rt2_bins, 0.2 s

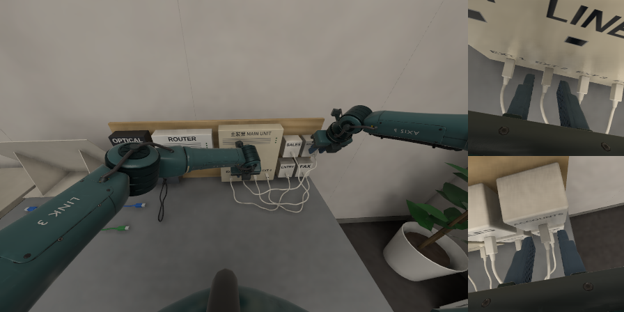R 613 -356 983, 53 0 -85, 0 -100 0, 31. L 610 -68 866, 52 0 -85, 2 -100 1, 31. Base. Camera 117 -4 1336, 80 -4 -60, -5 -100 0

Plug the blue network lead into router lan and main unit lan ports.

0 100 123 141 128 127 107 184 108 132 156 128 128 145 184 128 128 128
